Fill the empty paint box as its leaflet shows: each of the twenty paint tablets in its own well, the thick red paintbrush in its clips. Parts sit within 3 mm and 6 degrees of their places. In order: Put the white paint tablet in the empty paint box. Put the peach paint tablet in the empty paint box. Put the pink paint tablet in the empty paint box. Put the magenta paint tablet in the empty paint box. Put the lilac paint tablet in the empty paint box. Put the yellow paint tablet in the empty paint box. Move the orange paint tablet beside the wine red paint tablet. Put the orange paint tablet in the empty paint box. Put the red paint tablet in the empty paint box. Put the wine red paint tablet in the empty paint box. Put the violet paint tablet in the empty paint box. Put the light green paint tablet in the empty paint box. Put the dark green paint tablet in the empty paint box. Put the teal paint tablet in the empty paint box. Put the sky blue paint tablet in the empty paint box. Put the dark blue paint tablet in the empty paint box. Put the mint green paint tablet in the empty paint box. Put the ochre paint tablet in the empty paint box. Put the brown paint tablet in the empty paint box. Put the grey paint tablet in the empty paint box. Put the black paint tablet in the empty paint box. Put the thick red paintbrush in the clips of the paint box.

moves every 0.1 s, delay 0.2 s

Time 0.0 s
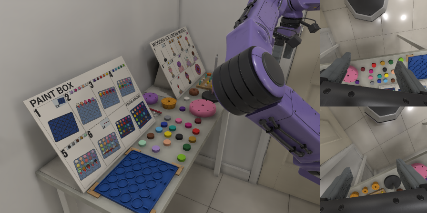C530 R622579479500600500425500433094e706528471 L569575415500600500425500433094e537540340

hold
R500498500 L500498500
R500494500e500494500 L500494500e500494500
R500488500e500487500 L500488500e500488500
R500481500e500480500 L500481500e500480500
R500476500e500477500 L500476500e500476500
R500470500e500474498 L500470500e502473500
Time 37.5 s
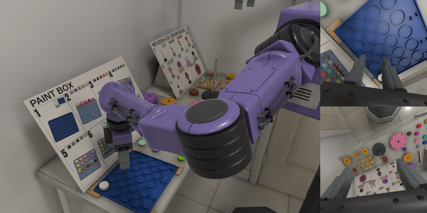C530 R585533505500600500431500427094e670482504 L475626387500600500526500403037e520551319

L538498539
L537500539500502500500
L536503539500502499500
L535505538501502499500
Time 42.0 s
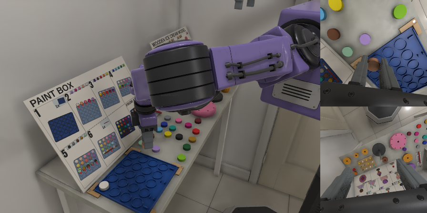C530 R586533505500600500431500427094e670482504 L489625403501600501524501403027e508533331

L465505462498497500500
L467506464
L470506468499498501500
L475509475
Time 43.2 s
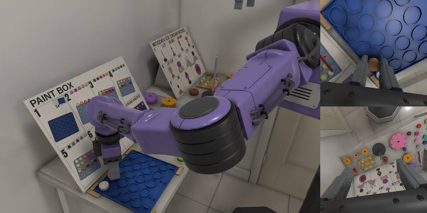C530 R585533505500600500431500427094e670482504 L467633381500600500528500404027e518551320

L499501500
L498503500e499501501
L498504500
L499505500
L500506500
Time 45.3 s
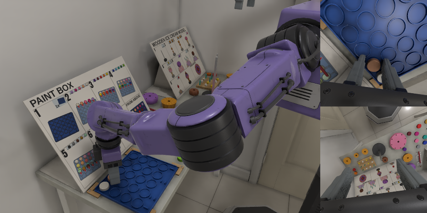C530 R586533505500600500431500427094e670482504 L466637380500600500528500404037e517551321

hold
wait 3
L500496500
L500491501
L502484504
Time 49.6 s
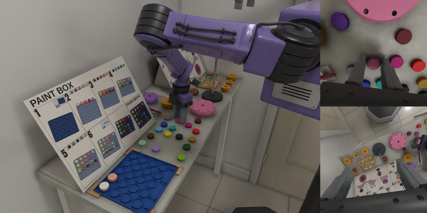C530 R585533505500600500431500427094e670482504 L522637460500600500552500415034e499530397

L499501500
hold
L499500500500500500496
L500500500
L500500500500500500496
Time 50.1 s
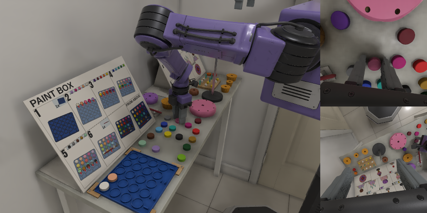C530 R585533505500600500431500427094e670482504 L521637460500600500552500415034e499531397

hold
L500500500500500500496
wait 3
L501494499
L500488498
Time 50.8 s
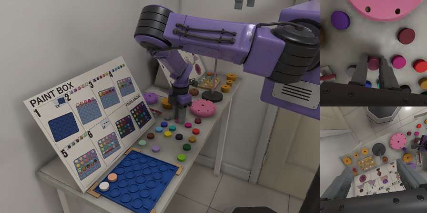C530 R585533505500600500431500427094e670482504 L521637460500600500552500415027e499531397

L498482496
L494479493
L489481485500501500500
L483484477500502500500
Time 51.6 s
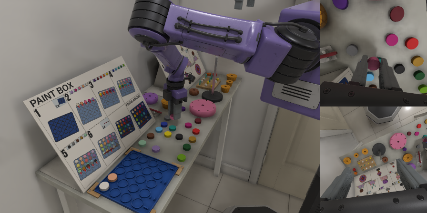C530 R585533505500600500431500427094e670482504 L514627450500600501550501413027e497524386

L469495455499505500500
L468497454499506500500
L467499453499506500500e507505449
L466501453499506500500
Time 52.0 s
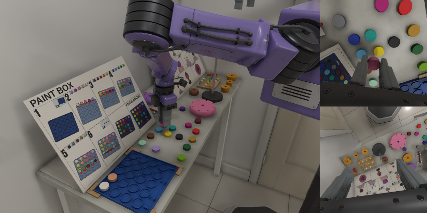C530 R585533505500600500431500427094e670482504 L504625434500600501544501410027e497522368

L465502453499506501500
L464503453499506501500
L466503455499506501500
L468502456499505500500
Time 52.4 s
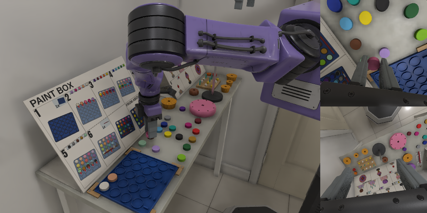C530 R585533505500600500431500427094e670482504 L491626417500600501537501407027e500524349

L471502459499505500500
L472502460499504501500
L474504463499503501500
L476507467499502500500
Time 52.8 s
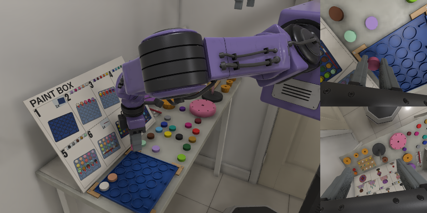C530 R585533505500600500431500427094e670482504 L480626402501600501531501405027e506530334

L480512474
L484515481
Re500499500 L490517490e494490507
L495515496e492487510
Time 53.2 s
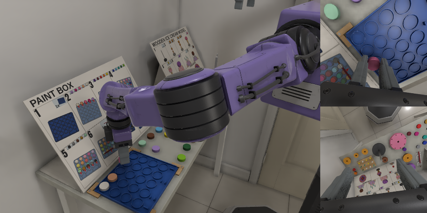C530 R585533505500600500431500427094e670482504 L472629391501600501528500404027e512542325

L499511500
hold
hold
hold
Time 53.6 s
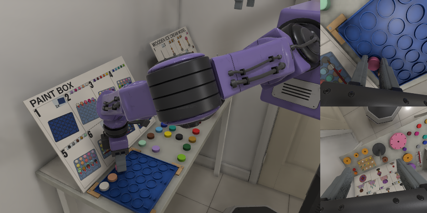C530 R585533505500600500431500427094e670482504 L470634389501600500528500404027e510537328

L501500498
L501500497
L500501497
hold
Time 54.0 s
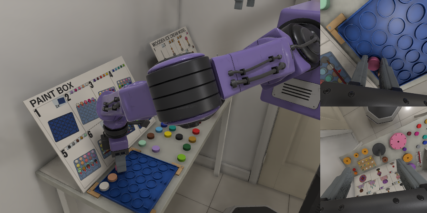C530 R585533505500600500431500427094e670482504 L470635389500600500528500404027e510537328

hold
hold
L501500500
hold
L501502500
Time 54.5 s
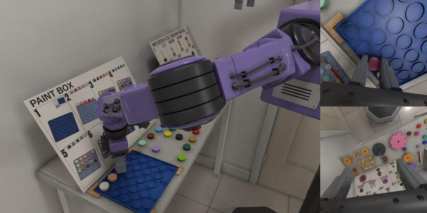C530 R585533505500600500431500427094e670482504 L470635388500600500528500404027e510538328

L500503500
L500503500
L500503500
L501503500
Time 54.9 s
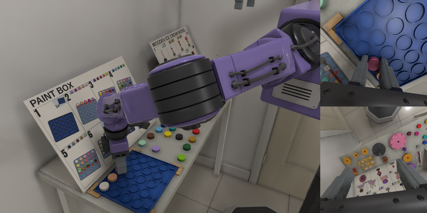C530 R585533505500600500431500427094e670482504 L470636388500600500528500404027e510538328

L501503500
hold
hold
L500501500
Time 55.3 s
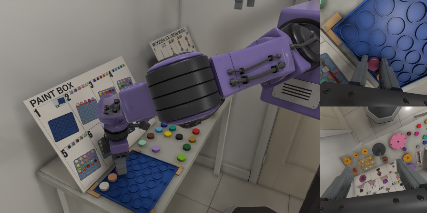C530 R586533505500600500431500427094e670482504 L470636388500600500528500404027e510537329

L500500500
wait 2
L500500500500500500514
L500500500500500500507
L500500500500500500496
hold
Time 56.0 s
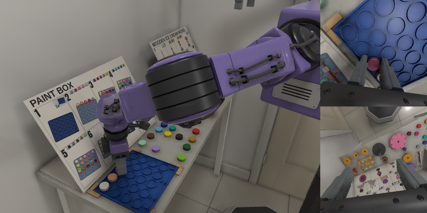C530 R585533505500600500431500427094e670482504 L470636388500600500528500404041e509537329

L500500500500500500497
hold
hold
hold
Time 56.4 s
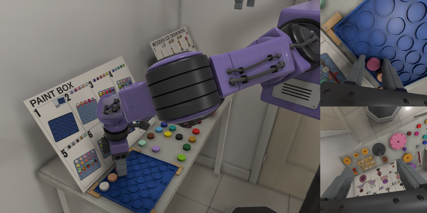C530 R585533505500600500431500427094e670482504 L470637388500600500528500404036e509537329

hold
L500494500
L501488501
L505483505
L509481508
L515483515
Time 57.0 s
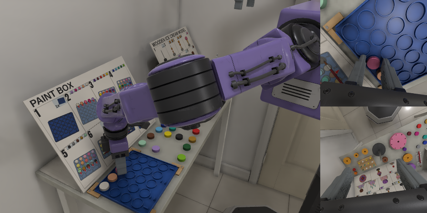C530 R585533505500600500431500427094e670482504 L470635389500600500528500404034e511538327

L519485522
L524489528
L529491532500500500500
L534494535
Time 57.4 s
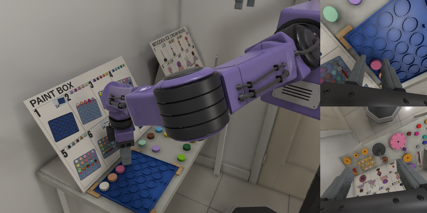C530 R585533505500600500431500427094e670482504 L475628393500600500528500404034e512540326

L537496536
L539497538
L540497539
L540499539
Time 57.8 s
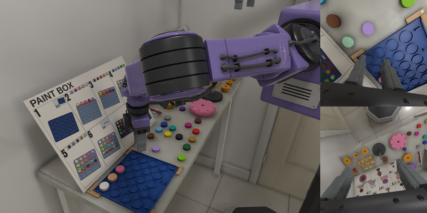C530 R585533505500600500431500427094e670482504 L487626406500600500528500404034e506530335

L540501538
L540503539
L539503540
L538502540
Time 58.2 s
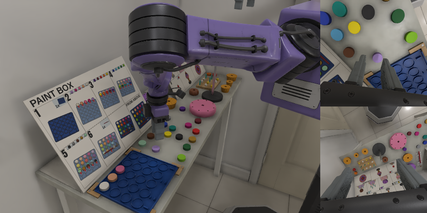C530 R585533505500600500431500427094e670482504 L501626419500600499528500404034e500524350

L537501538
L535502536
L534502533
L531503530
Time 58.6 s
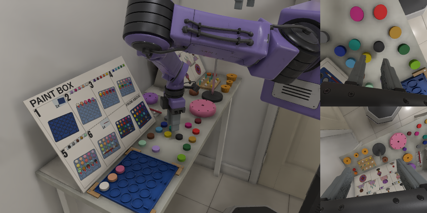C530 R585533505500600500431500427094e670482504 L515626434500600499528499404034e497522369

L528504528
L522509524
L517513520
L510515512
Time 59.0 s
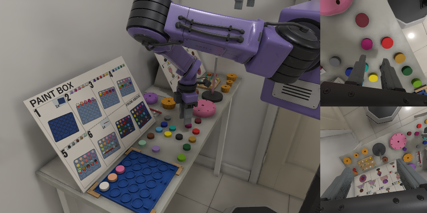C530 R586533505500600500431500427094e670482504 L528628446500600500528500404034e498524387

L505514506
L501509501
hold
hold
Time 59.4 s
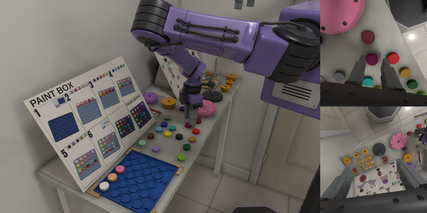C530 R586533505500600500431500427094e670482504 L532633450500600500528500404034e498527392

hold
L501502500
L501504501
L500506501
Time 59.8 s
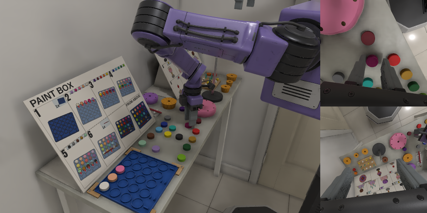C530 R586533505500600500431500427094e670482504 L532634450500600500528500404034e498528392

L500507500
L500507500
L500506500
L500504500
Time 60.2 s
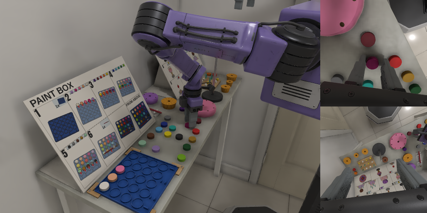C530 R585533505500600500431500427094e670482504 L532636450500600500528500404034e498529393

L501502500
hold
hold
L500500500
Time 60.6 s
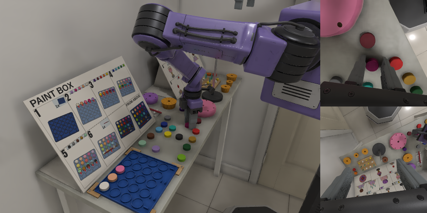C530 R585533505500600500431500427094e670482504 L532637450500600500528500404034e498530394

L500500500500500500495
hold
L500500500500500500495
hold
L500500500500500500495
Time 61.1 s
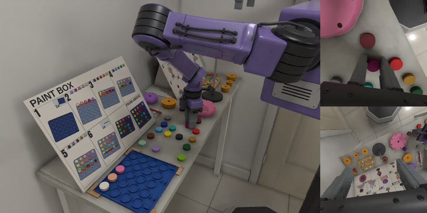C530 R585533505500600500431500427094e670482504 L532637450500600500528500404029e498530394

hold
L500500500500500500495
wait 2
L499495500
L499489499
L496482496
L493480491
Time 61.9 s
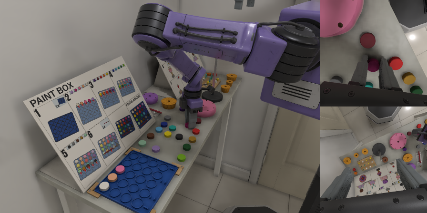C530 R585533505500600500431500427094e670482504 L532636451500600500528500404027e498530394

L486481485
L480485478
L473490473e496494461
L468493470
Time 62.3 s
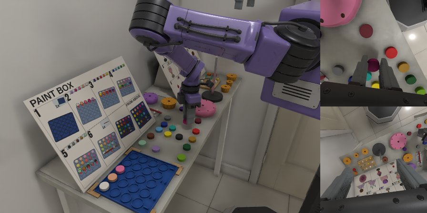C530 R586533505500600500431500427094e670482504 L528630447500600501528501404027e498525388

L463495468
L461495466
L460496464
L460497463
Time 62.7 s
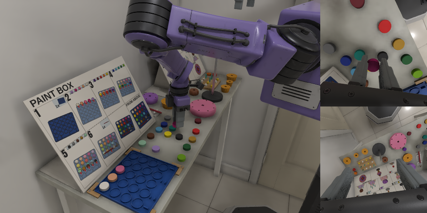C530 R585533505500600500431500427094e670482504 L516627436500600501528501404027e497523372

L460498461
L459499460
L459500460
L460501461
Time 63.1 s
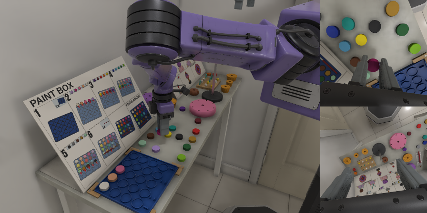C530 R585533505500600500431500427094e670482504 L502626422501600501528501404027e499523354

L463502464
L466503467
L467505469
L468508471
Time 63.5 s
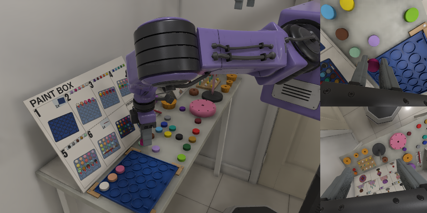C530 R585533505500600500431500427094e670482504 L488626408501600501528501404027e504528339

L473512476
L481515483
L490516490
L496514496
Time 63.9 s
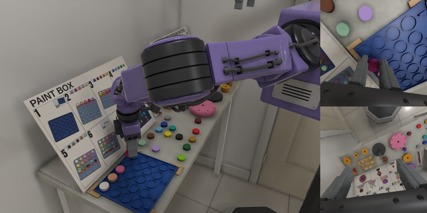C530 R585533505500600500431500427094e670482504 L477630398501600501528500404027e507533332

L500509499
hold
hold
hold
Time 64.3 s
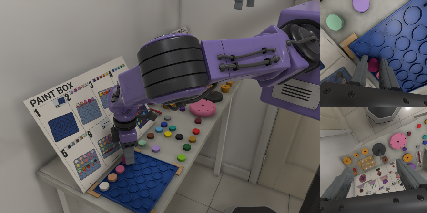C530 R585533505500600500431500427094e670482504 L476634397500600500528500404027e506532334

L499500501
L499502501
L499503501
L500505500
L500505499
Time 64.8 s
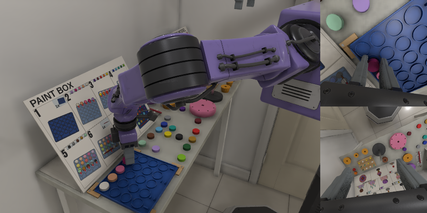C530 R585533505500600500431500427094e670482504 L476634397500600500528500404027e506532335

L500505499
L500505500
L500505500
L500503500
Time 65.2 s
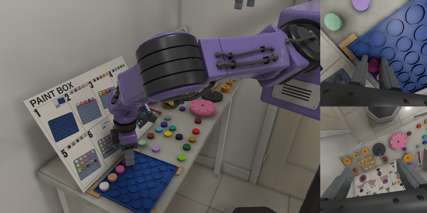C530 R586533505500600500431500427094e670482504 L476636397500600500528500404027e505532335

hold
L500502500
L499501500
hold
hold
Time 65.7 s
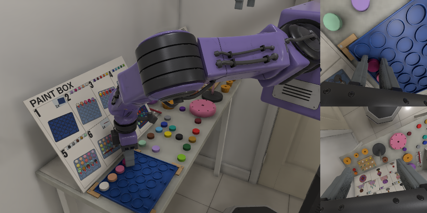C530 R586533505500600500431500427094e670482504 L476636397500600500528500404027e505532336

hold
L499501500500500500515
L499501500500500500507
hold
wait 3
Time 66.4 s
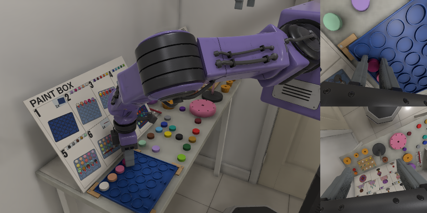C530 R586533505500600500431500427094e670482504 L476636397500600500528500404027e505532336

hold
hold
hold
hold
hold
